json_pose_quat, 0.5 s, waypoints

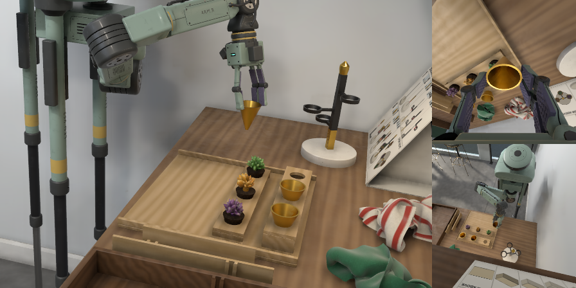R 607 -82 194, 23 -18 -96, 59 81 -1, 58. Base. Camera 771 -1388 619, -17 91 -39, 97 22 9
{"arm": {"position": [0.607, -0.082, 0.194], "rotation": [0.141, 0.306, 0.940, -0.051], "gripper": 0.058}, "base": [0.000, 0.000, 0.000]}

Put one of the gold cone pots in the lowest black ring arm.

{"arm": {"position": [0.684, 0.105, 0.207], "rotation": [0.135, 0.431, 0.890, -0.068], "gripper": 0.053}}
